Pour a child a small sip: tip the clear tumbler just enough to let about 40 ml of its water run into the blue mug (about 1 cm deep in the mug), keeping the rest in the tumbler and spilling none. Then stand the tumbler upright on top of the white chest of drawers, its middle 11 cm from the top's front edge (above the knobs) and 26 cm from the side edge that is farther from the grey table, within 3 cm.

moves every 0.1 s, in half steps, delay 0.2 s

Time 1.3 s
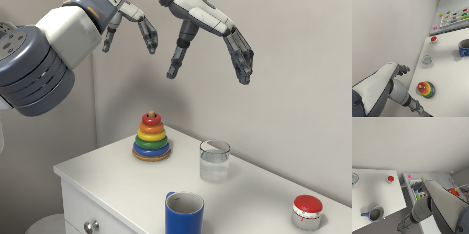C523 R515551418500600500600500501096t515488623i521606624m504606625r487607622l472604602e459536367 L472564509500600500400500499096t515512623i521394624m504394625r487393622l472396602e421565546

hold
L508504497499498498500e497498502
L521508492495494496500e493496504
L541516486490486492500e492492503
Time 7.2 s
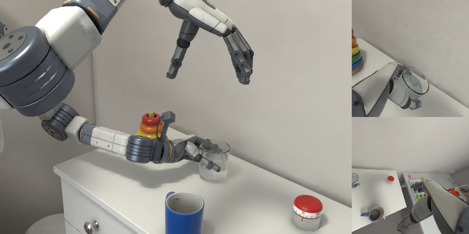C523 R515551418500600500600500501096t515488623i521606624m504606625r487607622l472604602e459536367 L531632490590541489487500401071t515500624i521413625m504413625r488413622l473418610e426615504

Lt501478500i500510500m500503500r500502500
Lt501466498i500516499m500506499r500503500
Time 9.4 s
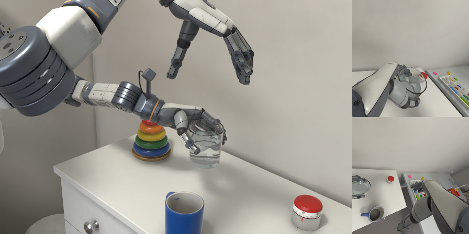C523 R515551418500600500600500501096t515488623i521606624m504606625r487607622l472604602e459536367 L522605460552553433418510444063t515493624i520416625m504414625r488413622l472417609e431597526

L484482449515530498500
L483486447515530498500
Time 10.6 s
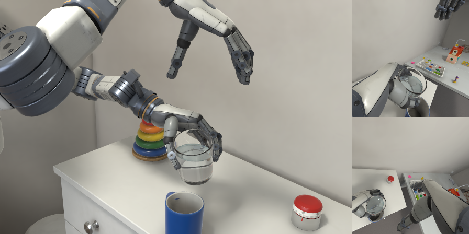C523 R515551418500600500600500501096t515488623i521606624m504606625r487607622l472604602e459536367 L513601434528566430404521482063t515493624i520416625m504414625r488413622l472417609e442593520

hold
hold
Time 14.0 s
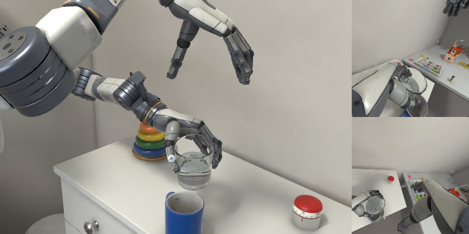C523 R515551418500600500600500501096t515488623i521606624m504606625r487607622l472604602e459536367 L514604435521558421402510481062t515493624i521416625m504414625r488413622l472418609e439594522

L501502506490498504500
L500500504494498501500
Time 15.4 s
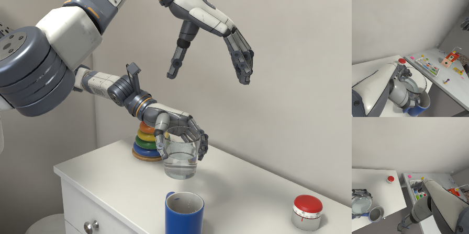C523 R515551418500600500600500501096t515488623i521606624m504606625r487607622l472604602e459536367 L504604450522549416403503477062t515493624i521416625m504414625r488413622l472418609e423589537

L442548562501486502500
L450558555501486502500
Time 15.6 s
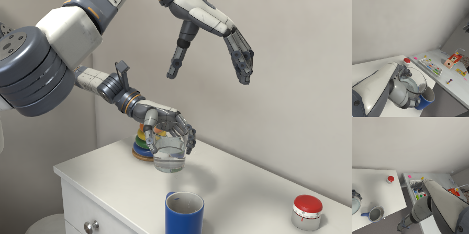C523 R515551418500600500600500501096t515488623i521606624m504606625r487607622l472604602e459536367 L499605456525549416404503473062t515492624i521416625m504414625r488413622l472418609e418588540

L461576543500488500500
L472588531500490500500
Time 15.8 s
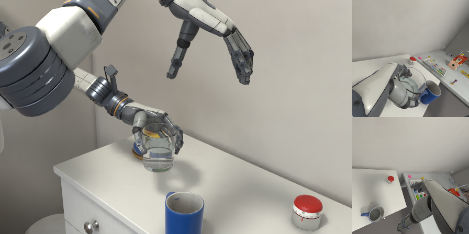C523 R515551418500600500600500501096t515488623i521606624m504606625r487607622l472604602e459536367 L492612464530550418406503467062t515492624i521416625m504414625r488413622l472418609e405587544

L486578518
L495560510
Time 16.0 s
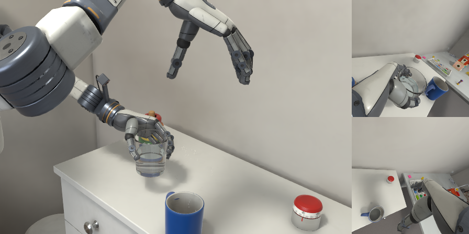C523 R515551418500600500600500501096t515488623i521606624m504606625r487607622l472604602e459536367 L489618468533549419407503464062t515492624i521416625m504414625r488413622l472418609e401588543

L498534504
L498516501
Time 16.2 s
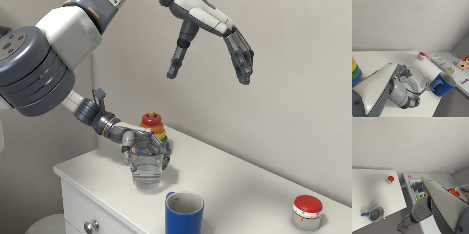C523 R515551418500600500600500501096t515488623i521606624m504606625r487607622l472604602e459536367 L487628470535549420408503462062t515492624i520416625m504414625r488413622l472417609e395595539

L500504500
hold
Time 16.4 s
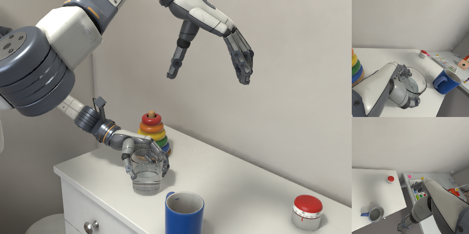C523 R515551418500600500600500501096t515488623i521606624m504606625r487607622l472604602e459536367 L487632470535549420408503462062t515492624i521416625m504414625r488413622l472417609e395596538

hold
L500504500t501481499i500511500m500507500r500502500
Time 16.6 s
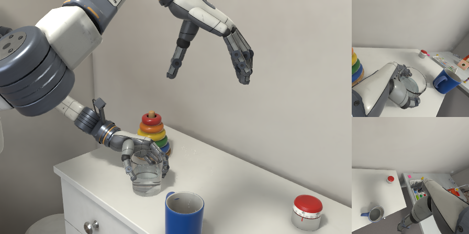C523 R515551418500600500600500501096t515488623i521606624m504606625r487607622l472604602e459536367 L487632470535549420408503462062t515492624i521416625m504414625r488413622l472417609e395596538

Lt500498500i500501500m500501500r500501500
Lt500502500i500498500m500498500r500498500l500499500
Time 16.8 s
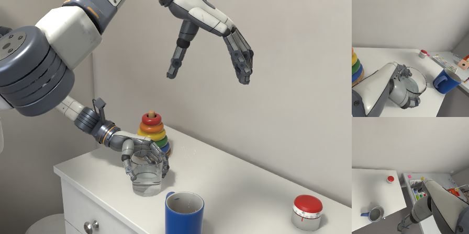C523 R515551418500600500600500501096t515488623i521606624m504606625r487607622l472604602e459536367 L487632470535549420408503462062t515492624i521416625m504415625r488413622l472417609e395596538

Lt500503500i500496500m500496500r500496500l500495500
Lt500507500i500491500m500491500r500490500l500492499
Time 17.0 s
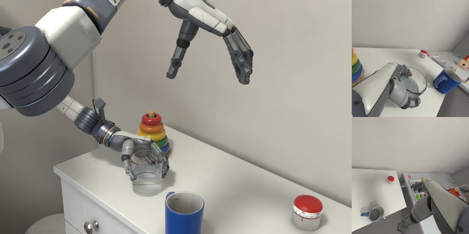C523 R515551418500600500600500501096t515488623i521606624m504606625r487607622l472604602e459536367 L487632470535549420408503462064t515494624i521415625m504414626r488413622l473418609e395596538

Lt500513500i500485500m500487500r500489500l500488497
Lt500510500i500489500m500491500
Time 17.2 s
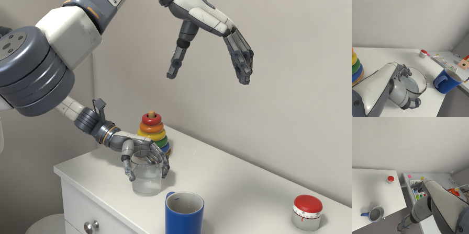C523 R515551418500600500600500501096t515488623i521606624m504606625r487607622l472604602e459536367 L487632470535549420408503462068t515496624i521413625m504412625r488411622l472415610e395596538

Lt500504500i500496500l500492497
Lt500499500
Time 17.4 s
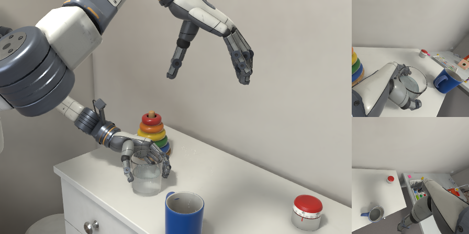C523 R515551418500600500600500501096t515488623i521606624m504606625r487607622l472604602e459536367 L487632470535549420408503462083t515502624i521404625m504405626r488404622l472408608e395596538

Li500502500
L500492500497500499500t500506499i500495499m500493500r500493500l499493496
